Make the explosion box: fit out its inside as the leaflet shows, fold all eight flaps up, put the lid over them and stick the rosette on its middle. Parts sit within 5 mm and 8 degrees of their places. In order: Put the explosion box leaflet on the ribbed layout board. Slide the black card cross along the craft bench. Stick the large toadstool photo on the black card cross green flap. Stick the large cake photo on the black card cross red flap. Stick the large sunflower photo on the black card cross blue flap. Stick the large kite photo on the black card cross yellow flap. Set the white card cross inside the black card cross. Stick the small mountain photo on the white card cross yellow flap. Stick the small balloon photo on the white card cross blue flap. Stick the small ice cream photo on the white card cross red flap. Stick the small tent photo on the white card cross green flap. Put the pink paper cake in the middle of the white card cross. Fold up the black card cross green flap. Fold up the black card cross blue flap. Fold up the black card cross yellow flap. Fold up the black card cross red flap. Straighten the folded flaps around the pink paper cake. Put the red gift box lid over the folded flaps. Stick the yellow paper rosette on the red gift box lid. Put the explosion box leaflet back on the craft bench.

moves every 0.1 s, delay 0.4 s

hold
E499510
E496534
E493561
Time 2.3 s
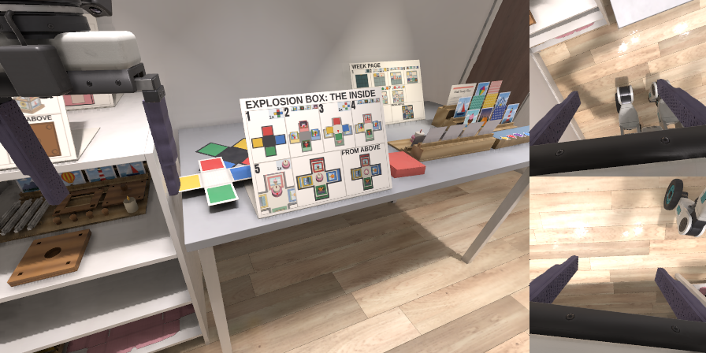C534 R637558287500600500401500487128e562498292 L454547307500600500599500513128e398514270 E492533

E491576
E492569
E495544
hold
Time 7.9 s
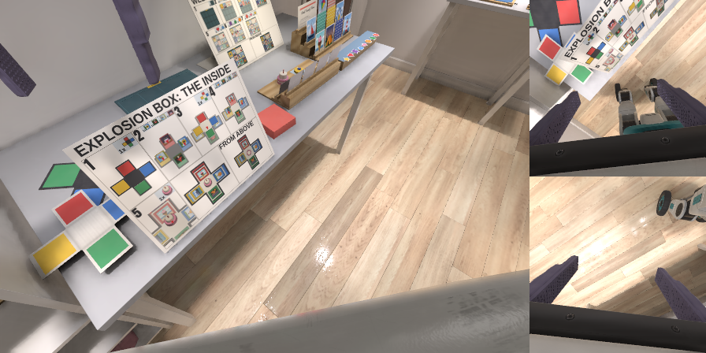C554 R635550296500600501402500482128e558490297 L451539309500600500598500517128e395505263 E490554

B553496417
B552496419
B551496421
R500500500 B550497423
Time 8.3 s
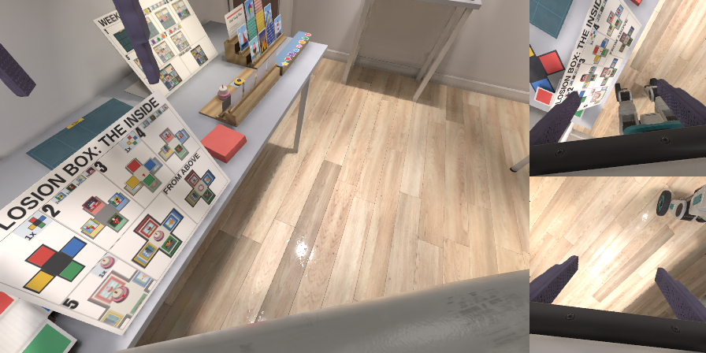C554 R635550296500600501402500482128e558490297 L451539309500600500598500517128e396505263 E490554

B547497426
B545497430
B542497434
B539498439
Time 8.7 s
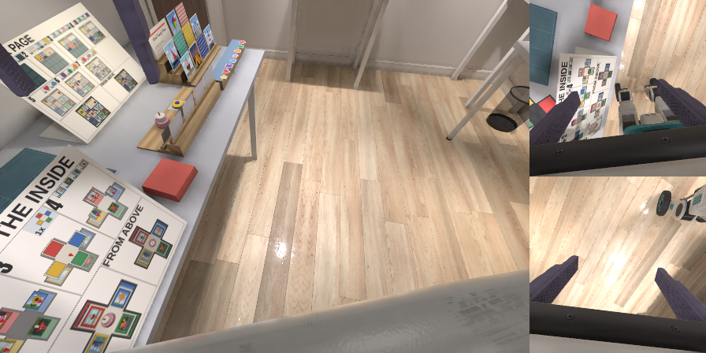C554 R635550296500600501402500482128e558490297 L451539309500600500598500517128e396505263 E490554

R500500500 B536498444
B533499450
R500500500 B529499456
B524499462
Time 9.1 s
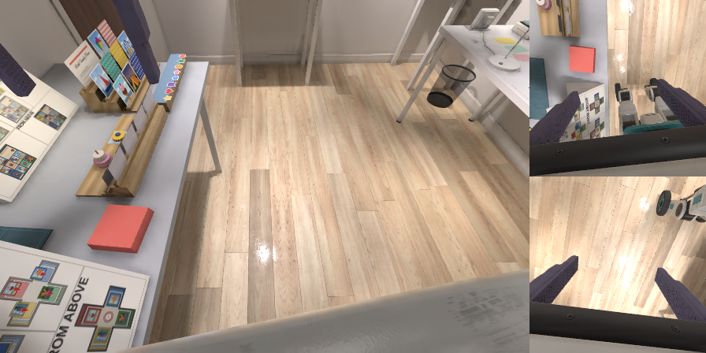C554 R635550296500600500402500482128e558490297 L451539309500600500598500517128e396505265 E490554

B520499469
B516500476
R499500500 L499500499 B511500483
R498499501 L498500499 B506500490
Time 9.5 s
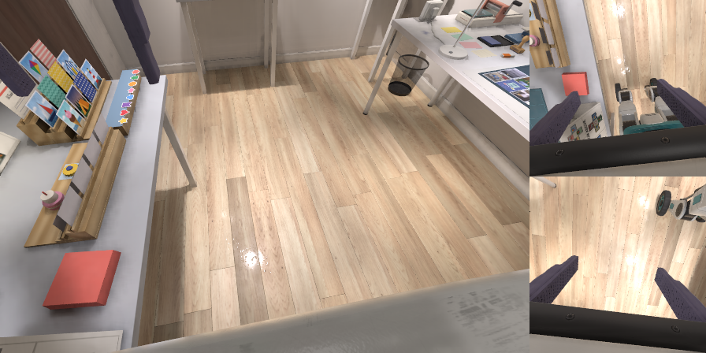C554 R635550296500600500402500482128e559490298 L451539309500600500598500517128e396505266 E490554

hold
B500500503
B500500510
B500500516
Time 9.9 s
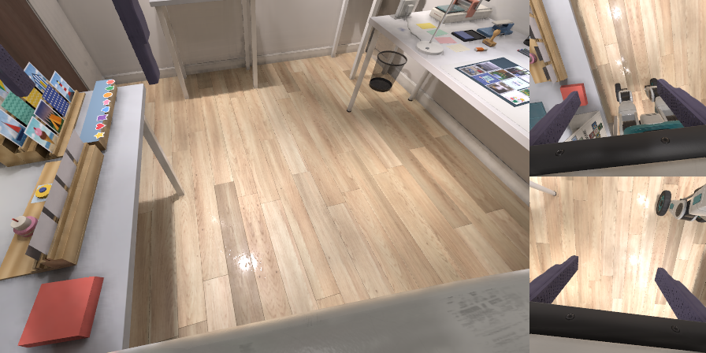C554 R634550296500600500402500482128e560490298 L451539309500600500598500517128e396505268 E490554

B501500522
R500500500 B501500528
R500500501 B500500534
L499500500 B500500539
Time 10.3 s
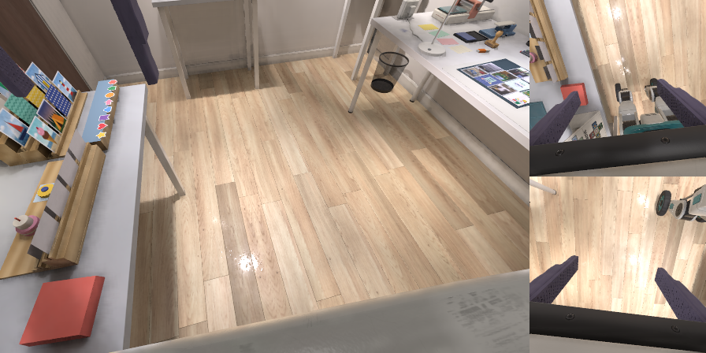C554 R634550296500600500402500482128e560490298 L451539309500600500598500517128e396505270 E490554

B500500544
B500500550
B500500555
R499500500 L499500499 B500500559
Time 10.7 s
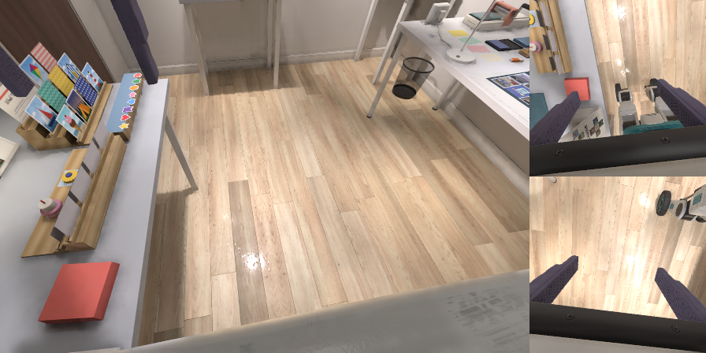C554 R634550297500600500402500482128e561490298 L451539309500600500598500517128e397505271 E490554

B500500563
B500500567
B500500571
B500500575
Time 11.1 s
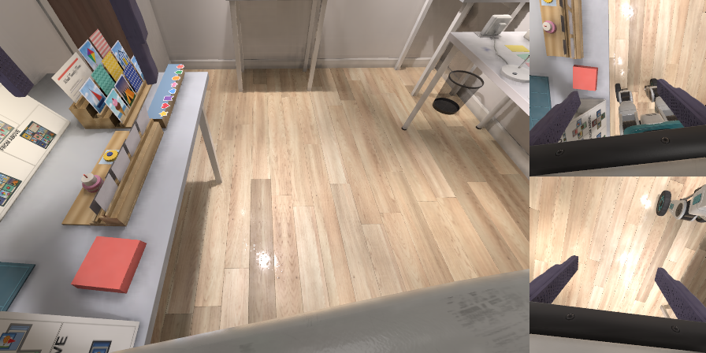C554 R634550297500600500402500482128e561490297 L451539308500600500598500517128e397505271 E490554

B500500577
B500500579
R500500501 B500500581
B500500583
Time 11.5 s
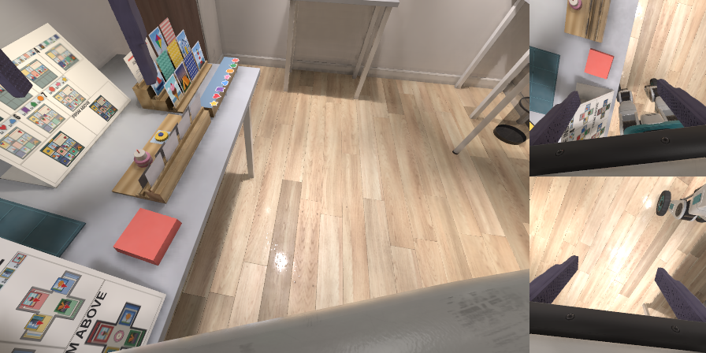C554 R634550297500600500402500482128e562490297 L450539308500600500598500517128e397506272 E490554

B500500584
B500500585
B500500585
B500500585
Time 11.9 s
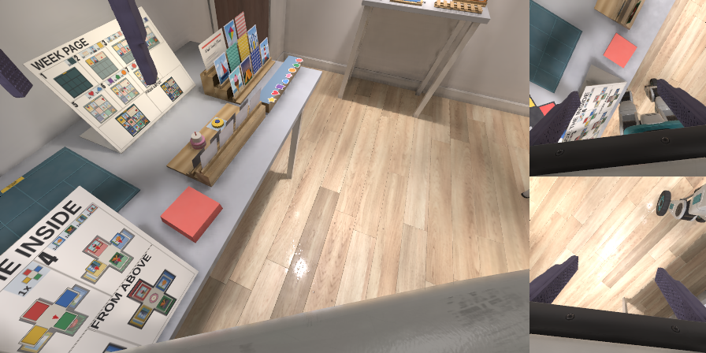C554 R634550297500600500402500482128e562490297 L450539308500600500598500517128e398506272 E490554

B500500584
B500500583
B500500581
B500500579
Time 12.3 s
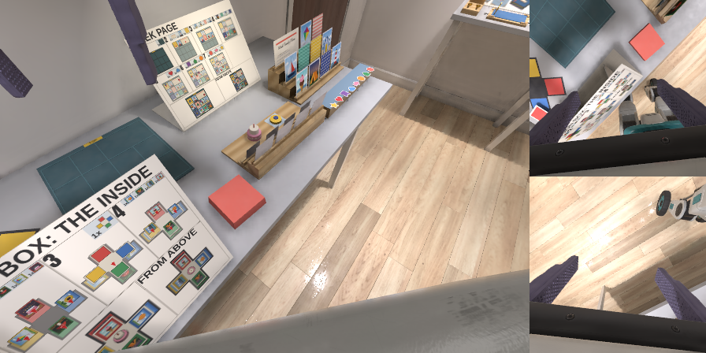C554 R634550297500600500402500482128e562490297 L450539308500600500598500517128e398506272 E490554

B500500577
B500500574
B500500571
R500500499 B500500567
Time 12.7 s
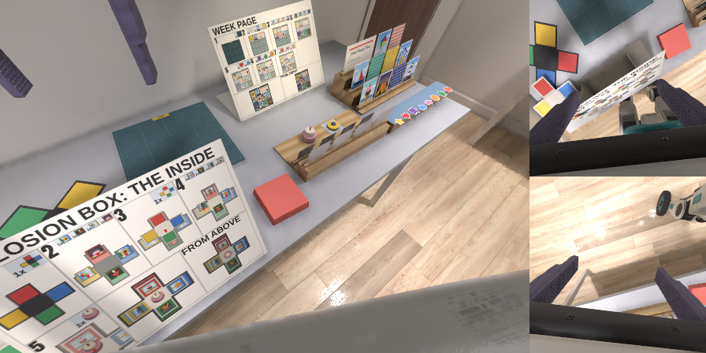C554 R634550297500600500402500482128e562490297 L450539308500600500598500517128e398506272 E490554

B500500564
B500500559
B500500554
B500500550
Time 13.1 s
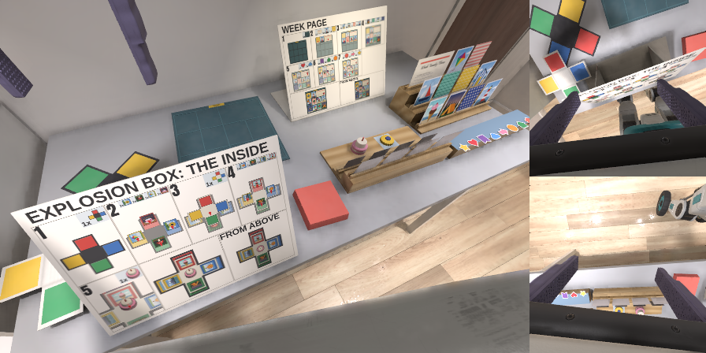C554 R634550297500600500402500482128e562490297 L450539308500600500598500517128e397506272 E490554

B500500545
B500500539
R501500499 L501500500 B500500533
B500500528
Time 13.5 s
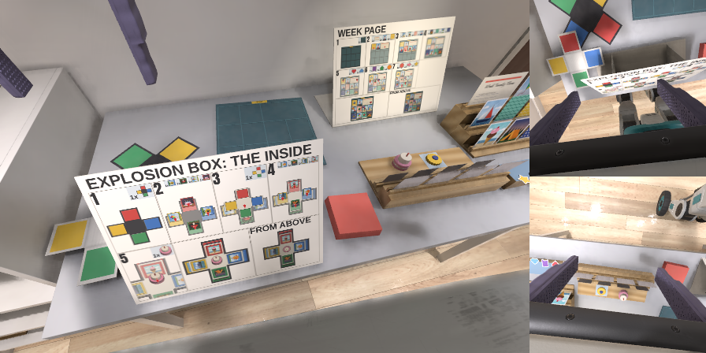C554 R634550297500600500402500482128e561490298 L450539308500600500598500517128e397506271 E490554

B500500522
B500500516
R501500499 L501500501 B500500510
hold
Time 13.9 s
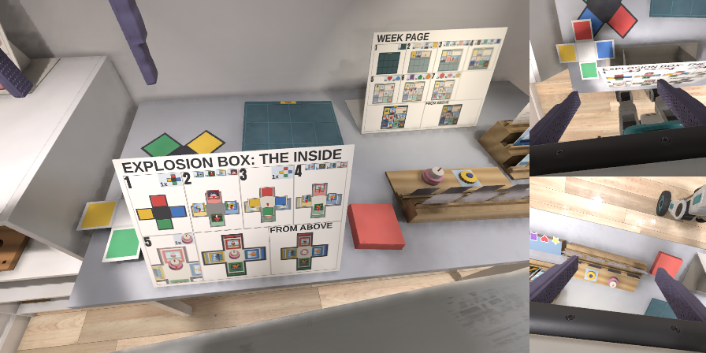C554 R634550297500600500402500482128e560490298 L451539308500600500598500517128e397506270 E490554

hold
hold
hold
hold
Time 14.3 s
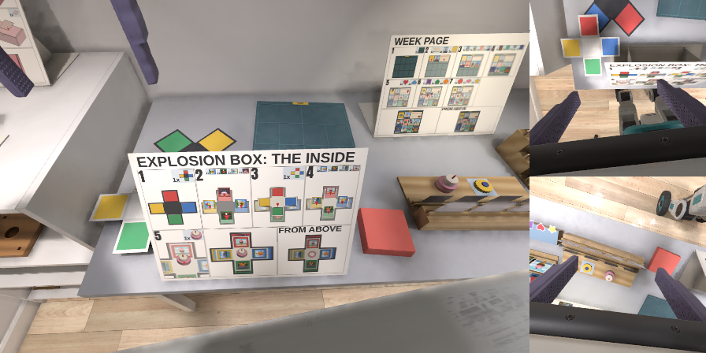C554 R635550296500600500402500482128e560490299 L451539309500600500598500517128e396505269 E490554

R505502484492499498500
R510503465483498497500
R513499450474498495500
R514491440468498494500e501526515
R509479439465498495500e500527514
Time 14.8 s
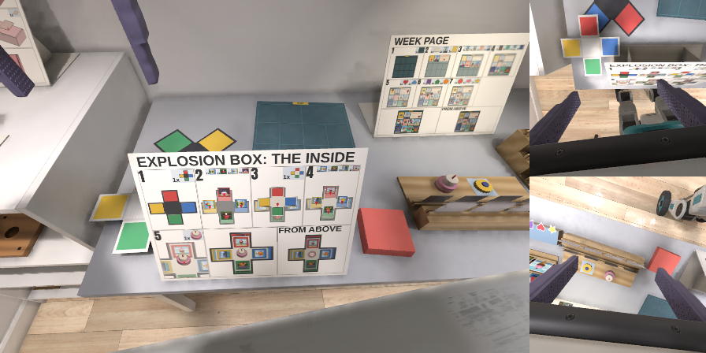C554 R635550296500600500402500482128e560490299 L451539309500600500598500517128e396505269 E490554

R504466443465499495500e498529513
R496453451464501495500e495530512
R487444459464503496500e493530511
R479438470465505496500e492531510
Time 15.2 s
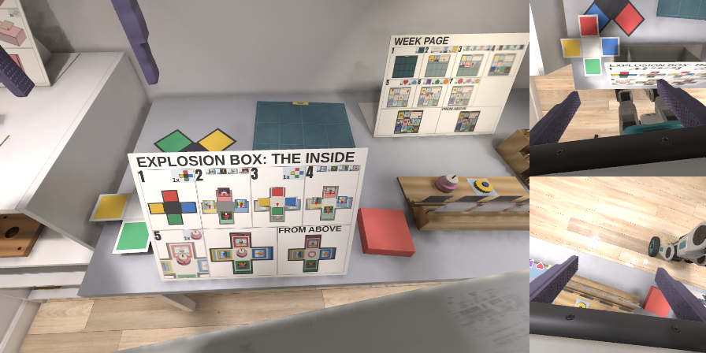C554 R640549276507594466402500479128e561498304 L451539309500600500598500517128e396505269 E490554

R473436480467507496500e491530508
R465437492469509495500e490529506
R457440501472510495500e487527504
R451446509475511495500e487527503
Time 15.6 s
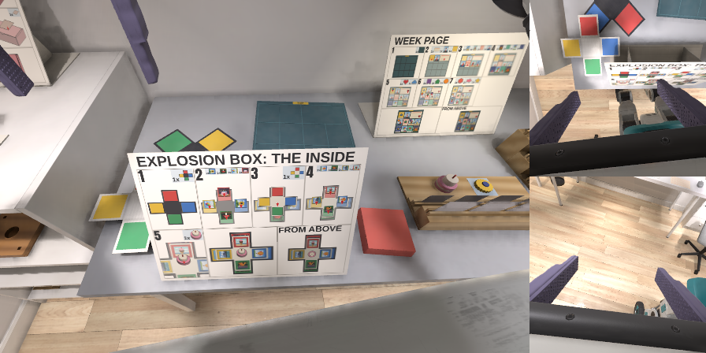C554 R638530254512563424402496481128e559510309 L451539309500600500598500517128e396505269 E490554

R447452514477512494500e488526502
R443460519480513494500e485522500
R440466522483514493500
R437473524486514492500
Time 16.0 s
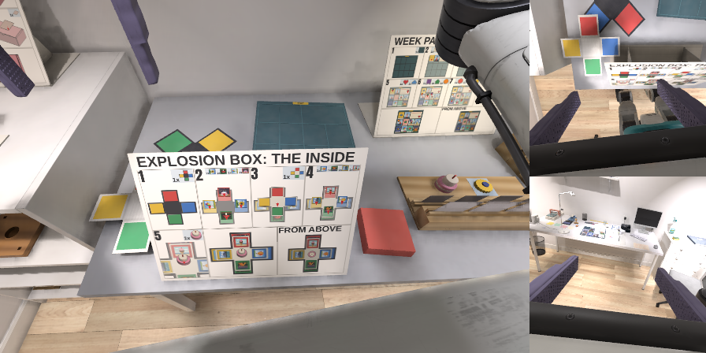C554 R624503249504523403400497495128e554522311 L451539309500600500598500518128e396505269 E490554

R436481525489514492460
R435488525491515491460e494524498
R433494525493515490460e507533499
R433501526496515490500e520540499
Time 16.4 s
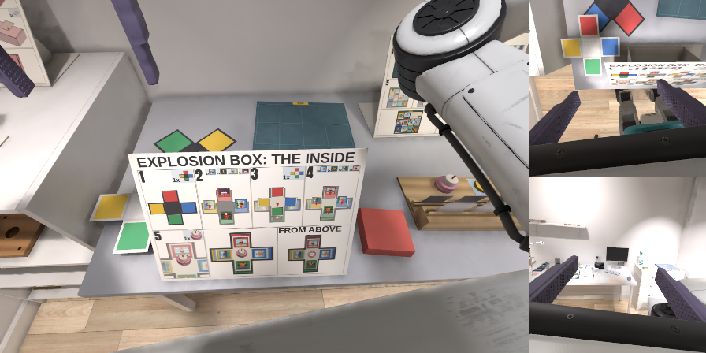C554 R600485257487494401401508512128e548532311 L451539309500600500598500517128e396506269 E490554

R434507528498515490460e529539498
R436514528499516489460e534534496
R438520528500515488460e538528495
R441526528500515487463e541525493
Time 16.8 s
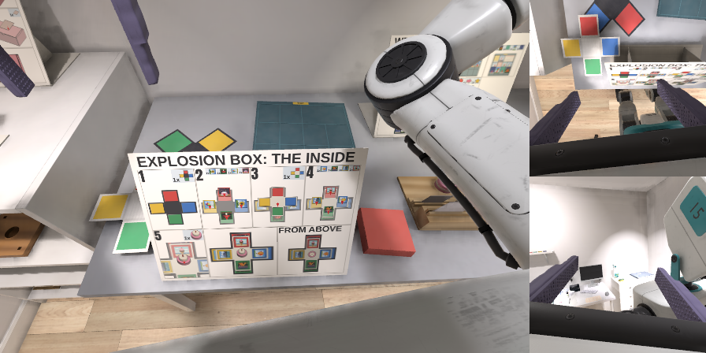C554 R572479267466484407408524530119e545543311 L451539309500600500598500518128e396505269 E490554

R445532529501515487500e544519492
R449538529502514487500e545514490
R452543529502513487500e539509490
R457548529503513486500e528507491
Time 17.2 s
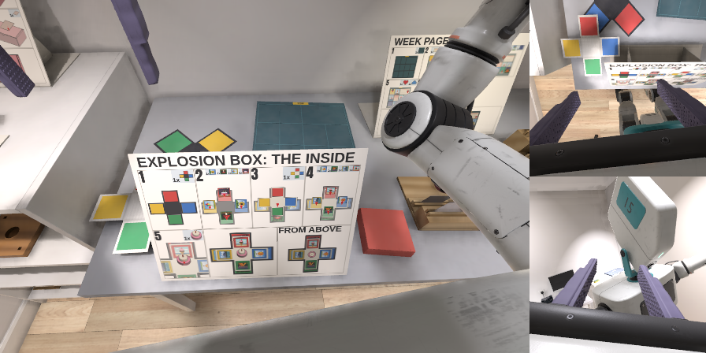C554 R544484279445490417421538548057e558558309 L451539309500600500598500517128e396505269 E490554

R462552529504513486500e523505492
R468556528505512486500e521505492
R473559527505511485500e514506493
R478562527506510485500e517503493
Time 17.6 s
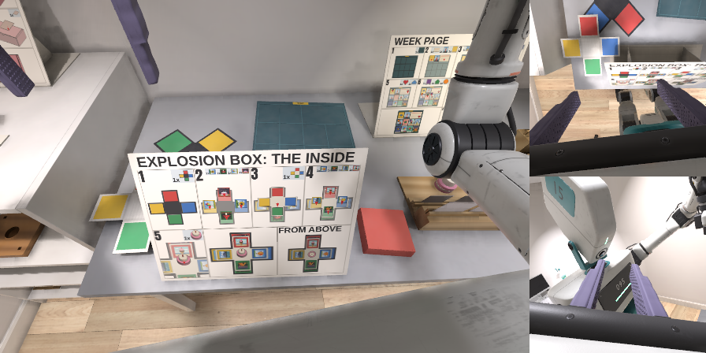C554 R521500292430504429440551562042e575564306 L451539309500600500598500517128e396505269 E490554

R484564526507509485500e518501493
R491566525507508485500e514504493
R497566523507507485500e509506493
R501561520506505486500
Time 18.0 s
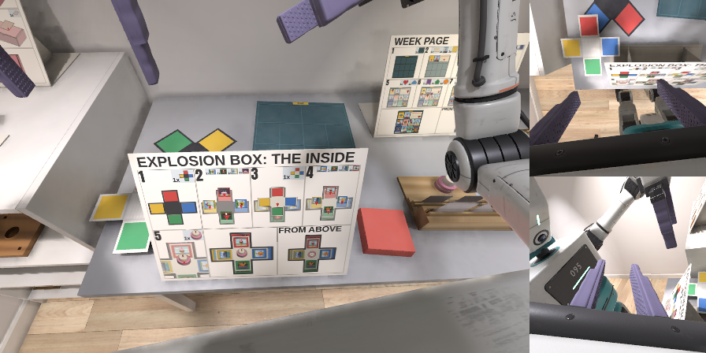C554 R506524304422524443463557574042e583567302 L451539309500600500598500517128e396506269 E490554

R504553515506504487500
R506542511505503490500
R505530507503502493500
R503516503502501496500
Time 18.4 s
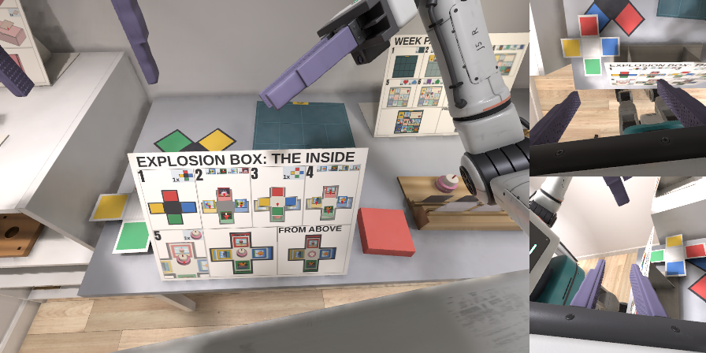C554 R501552314424546455484555582042e589569299 L451539309500600500598500517128e396505269 E490554

R501505501
hold
hold
R495504497
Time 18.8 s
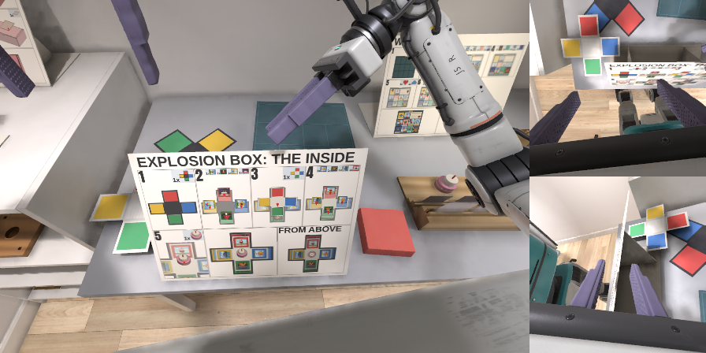C554 R503571320430560461496551586042e591571297 L451539309500600500598500517128e396506269 E490554

R489508494
R486510492
R486511492500500499500
R486511493
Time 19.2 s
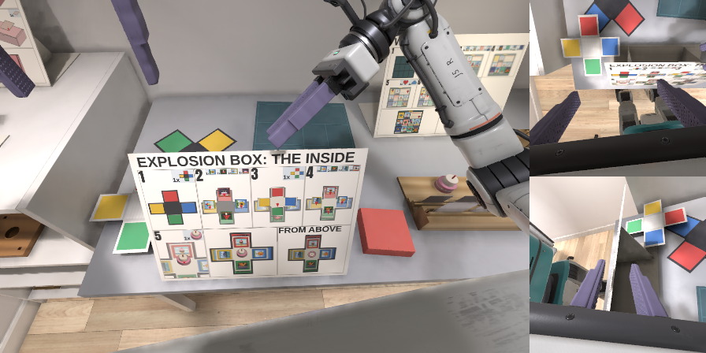C554 R504573320431561462497550587042e592571296 L451539309500600500598500517128e396506269 E490554

R488510494
R491508495
R494506496
hold
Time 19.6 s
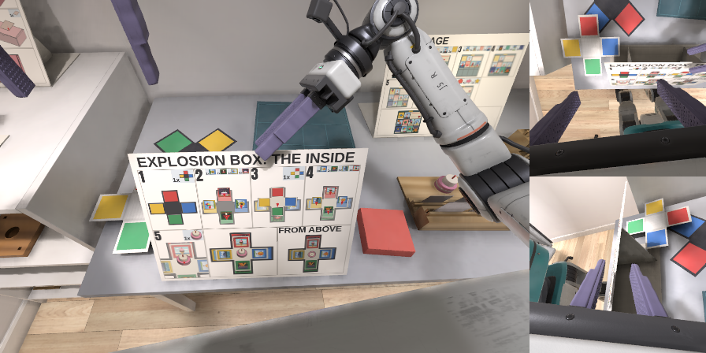C554 R498577317431562462497550587042e590573296 L451539309500600500598500517128e396506269 E490554

R499501499
R500500500500500500460
R500500500500500500460
R500499500500500500460
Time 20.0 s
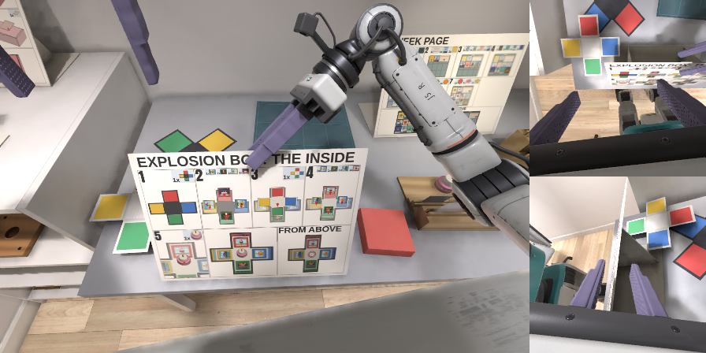C554 R494581314431562462497550587042e588576295 L451539309500600500598500517128e396506269 E490554

hold
R500500500500500500479
hold
hold
hold
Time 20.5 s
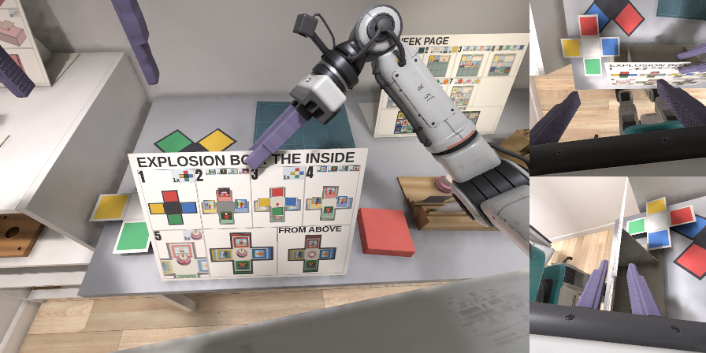C554 R494581314431562462497550587021e588576295 L451539309500600500598500517128e396506269 E490554

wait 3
R501497501500501499500
R502493501500501498500
R502489500500501497500
R503489499500501498500
R504490500500501498500
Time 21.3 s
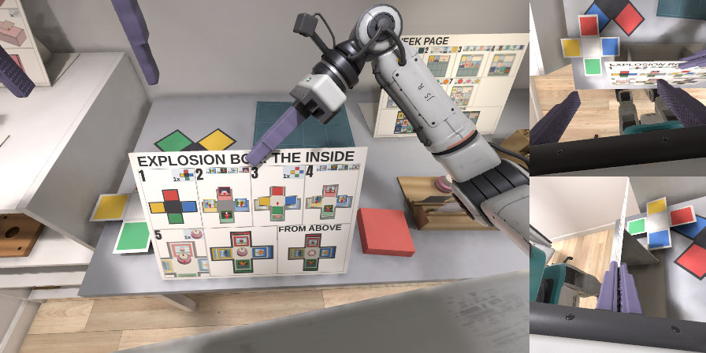C554 R494580314431562462497550587003e588576295 L451539309500600500598500517128e396506269 E490554

R506490502499502498500
R510491503499502498500
R514492504499503498500
R518491508499504499500
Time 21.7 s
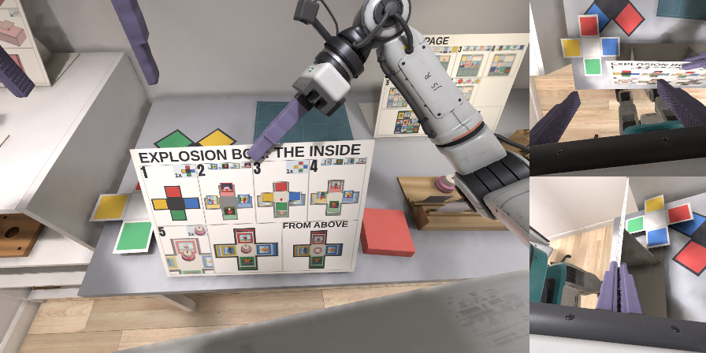C554 R495577314433565464501549587003e588573297 L451539309500600500598500517128e396506269 E490554

R522491511499505501500
R525491516500506501500
R526492520500508501500e514497494
R526493524500509502500
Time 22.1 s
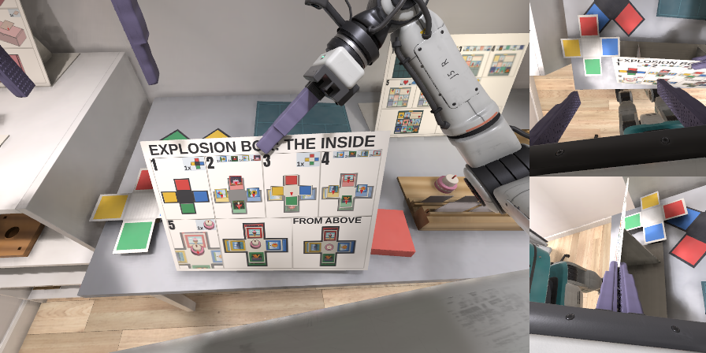C554 R500573316434567466506550587003e591570297 L451539309500600500598500517128e396506269 E490554

R526495528500510502500
R527494533500511502500
R528494536500513502500
R528495539500513503500
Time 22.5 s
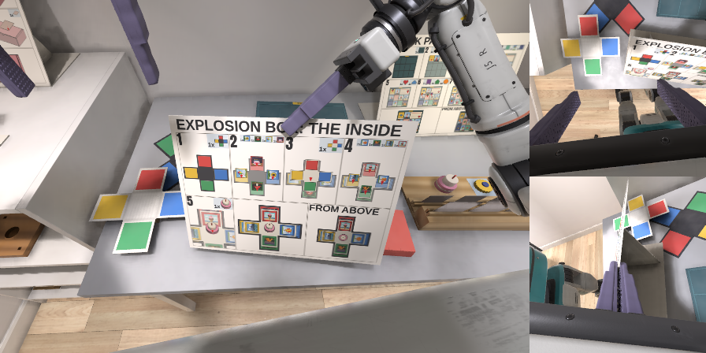C554 R511569324430566473514550586003e597568295 L451539309500600500598500517128e396505269 E490554

R527496542500514502500
R527498544500514501500
R527499546500515500500
R527501549500516500500
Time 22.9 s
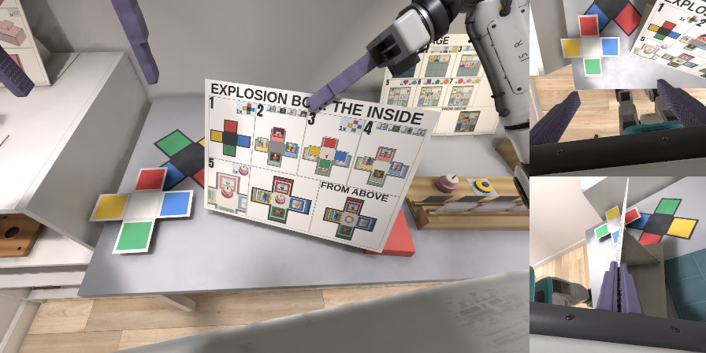C554 R523567339424563487527550582003e603566292 L451539309500600500598500517128e396505269 E490554

R527501550501517501500
R525502549500516501500
R522503546500515500500
R517503540500512500500
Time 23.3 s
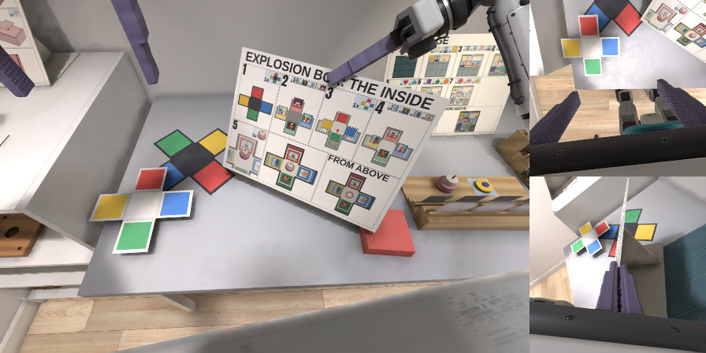C554 R535567358422563504544550575003e605562293 L451539309500600500598500517128e396505269 E490554

R514503533500510500500
R512504528500508500500
R511504525500507500500
R510504522500506501500
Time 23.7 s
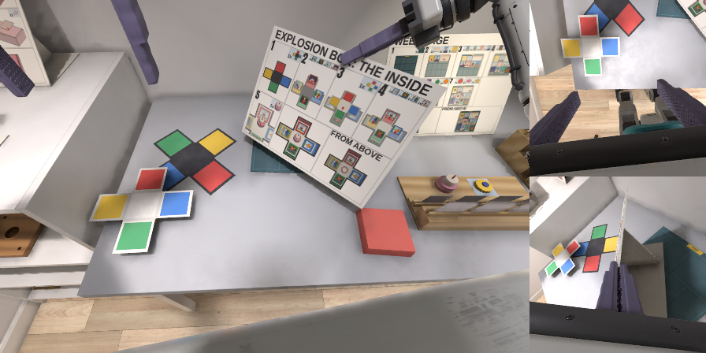C554 R545568379425562522559550563003e603558296 L451539309500600500598500517128e396505269 E490554

R508505519500505501500
R506507516500504500500
R504506512500503500500
R502503506
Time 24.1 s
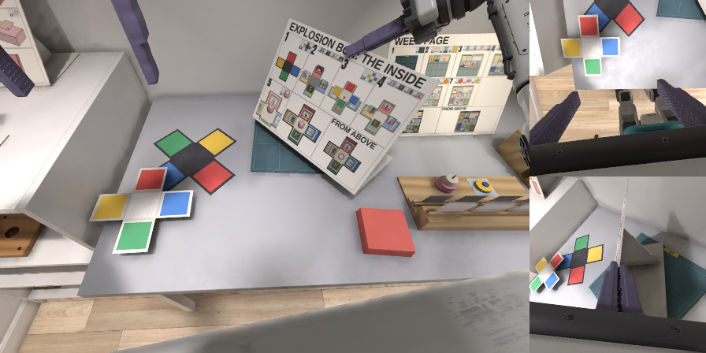C554 R551570391428562530566550556003e599554300 L451539309500600500598500517128e396505269 E490554

hold
hold
hold
R500503500
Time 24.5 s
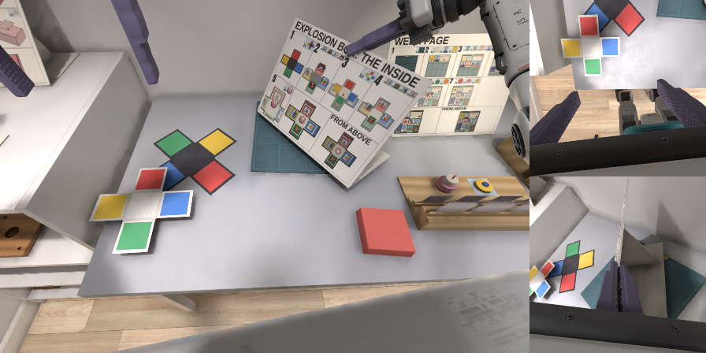C554 R553573398429562534569550552003e596551302 L451539309500600500598500517128e396505269 E490554

R500507499
R499509499
R499508499
R499506499
R500505499500500500537
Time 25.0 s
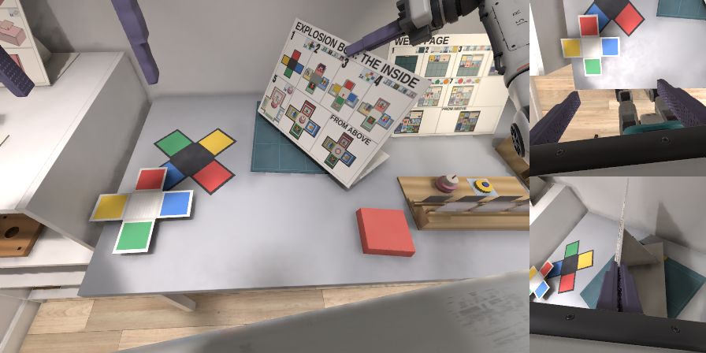C554 R553574398429562534569550553003e596551303 L451539309500600500598500517128e396505269 E490554

hold
hold
hold
hold
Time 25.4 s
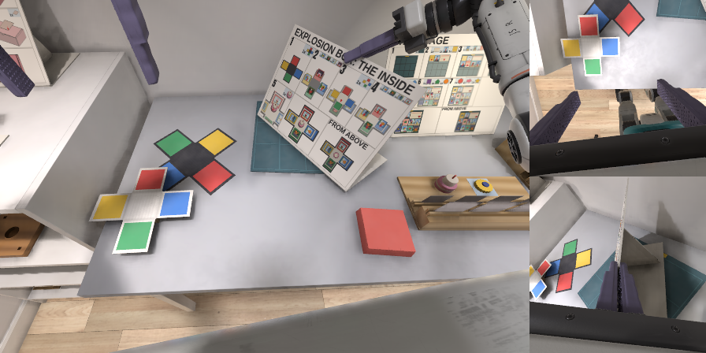C554 R553578398429562534569550552003e596553302 L451539309500600500598500517128e396505269 E490554

hold
hold
hold
R505493500 L502512508500497500500e500498499
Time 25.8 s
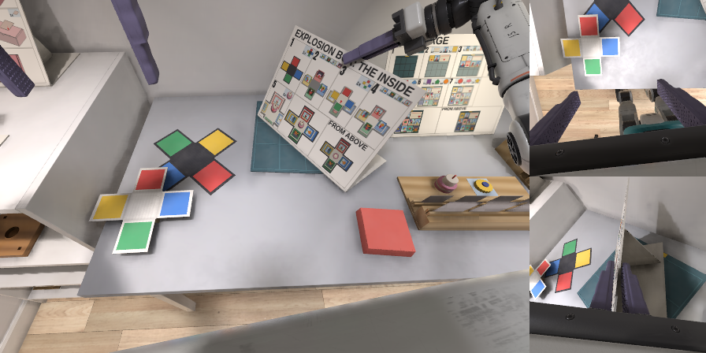C554 R553578398429562534569550553023e596554302 L451539309500600500598500517128e396505269 E490554

R511485500 L503525516500494500500e500496498
R518477499 L505538523500492500500e502493498
R523473496500499499500 L506548527500490500500e505501504
R527473483499495495500 L506554528501489500500e506514512
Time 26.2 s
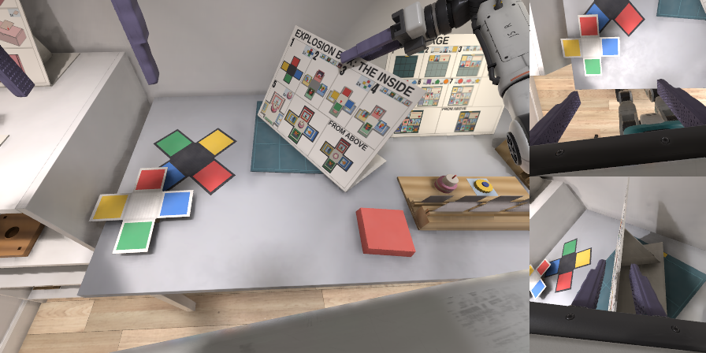C554 R553578398429562534569550552040e596554302 L451540309500600500598500518128e396505269 E490554

R529477468497490491488 L506555529501489500500e508521516
R531483455497486488500 L507554529501489499500e510523517
R532490446497484486500 L508554529501489499500e513524518
R532495443498483484500 L508554529501488500500
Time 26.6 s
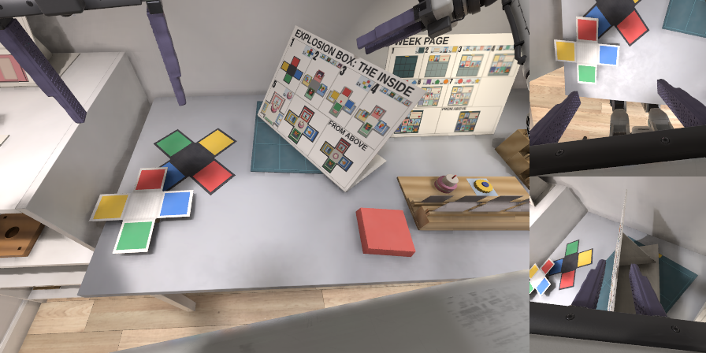C554 R562568396430563533569549554040e598547303 L453558319499600499595501531128e398504270 E490554

R530498441498483484500e532494474 L506554529501488500500
R528502440499483485500e539489464 L506555529501489500500
R528506439500483485500e538488461 L506556529501489500500
R528509440500483486500e532493460 L507556528501489500500
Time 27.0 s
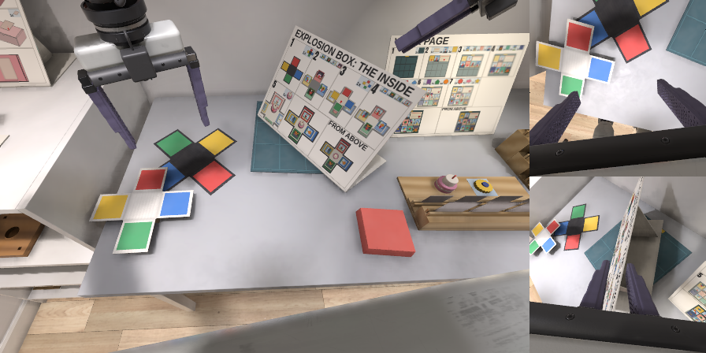C554 R576561376438577518565538566028e606542298 L456582332500600499588501547128e403514277 E490554

R528510442501483486500 L506556527501489500500
R529515444502483486500 L505551523501490500500
R529520444503483486500 L505543518502491500500
R526529446504483486500 L503534512502493500500
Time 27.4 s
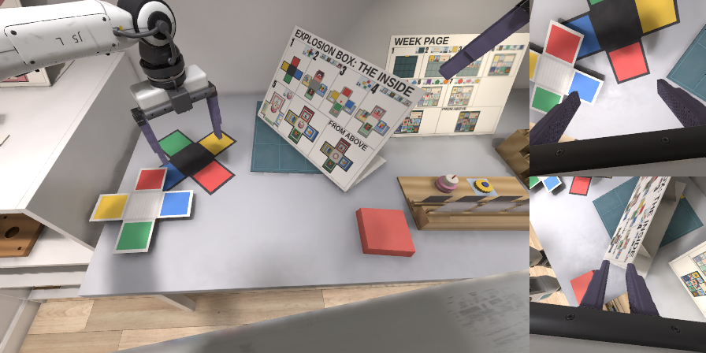C554 R588562351455589505555523581028e622538284 L458606344500600499579501561128e412526285 E490554

R523537451505483486500 L502525506501496500500
R520545460506483487500 L501513502
R518549469507483488500
R513548480507485490500
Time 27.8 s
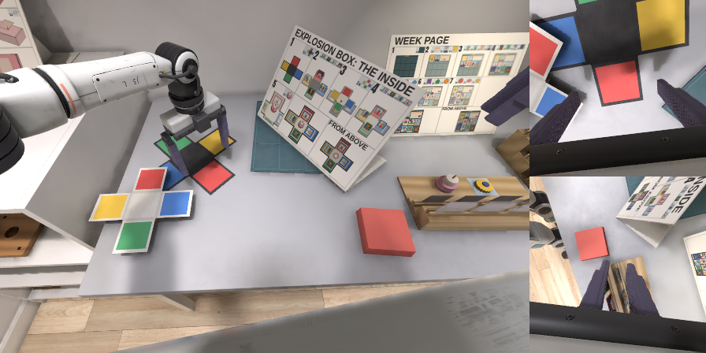C554 R601569327475597502537508593028e634535262 L460626353499600499569501572128e424540289 E490554

R508544490507488492500 L500500501
R503535498505491494500
R500524501503494496500
R500513501
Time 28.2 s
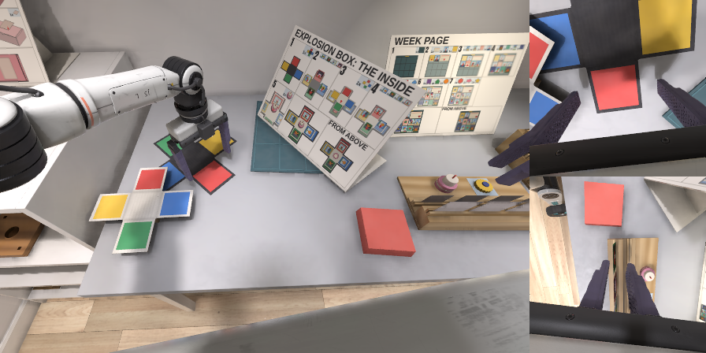C554 R610589311494599508513493599028e638525237 L461631354500600500568501573128e427544290 E490554

hold
R500500500
hold
L500502500
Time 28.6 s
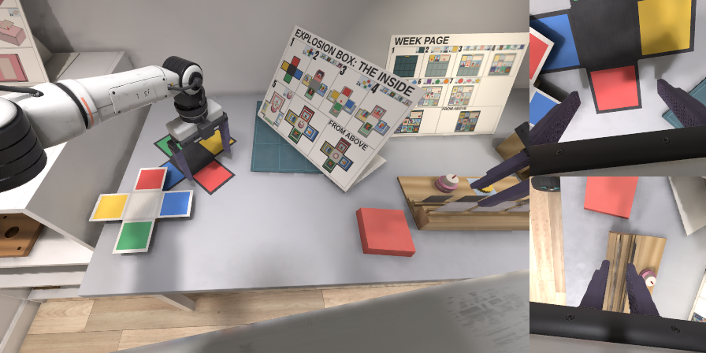C554 R611603310500599514500486599028e638522231 L460631354500600500568501573128e427544289 E490554

L499508499
L498516498
L498522497500499499500
L498523497
L498517499
